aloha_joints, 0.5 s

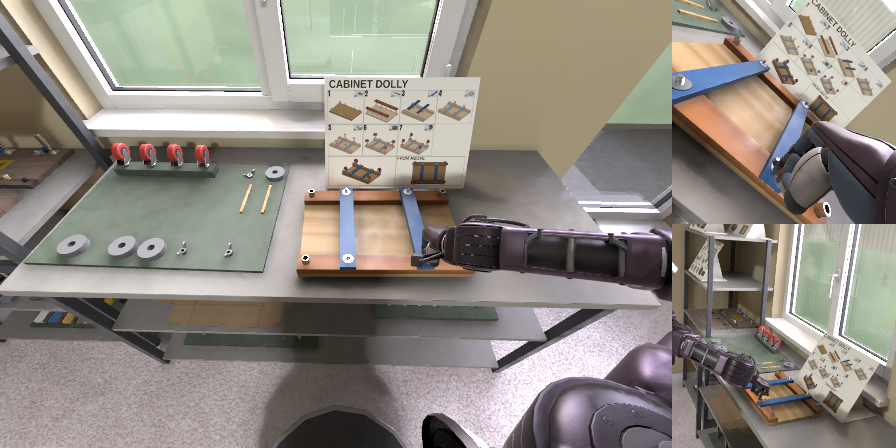R joints 74 83 -99 136 32 -67 84, 389 -292 69, 0 0 -100, 96 -26 0, 0, tips 18 37 67, 15 39 104, 5 37 63, -9 34 56, -19 33 50. Torso joints 576. Base. Head -15 49. Camera 125 -24 555, 64 -17 -75, -26 -97 0
[1.292, 1.454, -1.722, 2.378, 0.559, -1.165, 1.466, 0.00, 0.018, 0.037, 0.067, 0.015, 0.039, 0.104, 0.005, 0.037, 0.063, -0.009, 0.034, 0.056, -0.019, 0.033, 0.050, 0.576, 0.000, 0.000, 0.000, -0.261, 0.854]

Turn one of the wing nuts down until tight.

[1.305, 1.411, -1.696, 2.276, 0.614, -1.123, 1.409, 0.00, 0.018, 0.037, 0.067, 0.014, 0.041, 0.105, 0.005, 0.037, 0.063, -0.008, 0.033, 0.056, -0.019, 0.032, 0.051, 0.576, 0.000, 0.000, 0.001, -0.259, 0.854]
